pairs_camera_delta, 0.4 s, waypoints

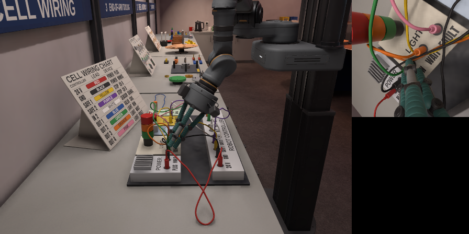R -11 83 889, -52 85 12, 20 -2 98, 16. Base. Camera 475, -2 -93 -37

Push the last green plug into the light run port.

position x=+1 y=-2 z=-1 rotation rx=+0.0 ry=+0.1 rz=+0.1 grip=+12 | base forward=+0 left=+0 turn_left=+0.0
